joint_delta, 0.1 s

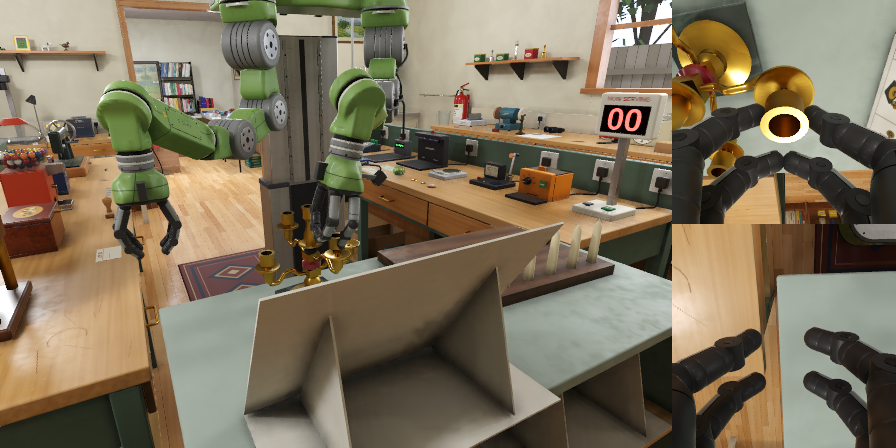R joints 47 -12 73 53 118 150 -19, 372 -509 1030, 0 0 -100, 0 100 0, 29, tips 18 -23 147, 18 22 147, -18 22 147, -18 -22 147. L joints -37 36 41 25 49 -113 -108, 540 -216 1048, 0 -25 -97, 100 -7 2, 24, tips 18 20 146, 18 -20 146, -18 -7 142, -18 7 142. Torso joints 817. Base. Camera 1176 -513 1321, -85 42 -33, 45 89 -2

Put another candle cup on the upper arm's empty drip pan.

R500500500500500500500501t500500499i500500500m500500500r500500500 L500499492502495510494485t500489495i500516495m500502499r500498499 B500500500
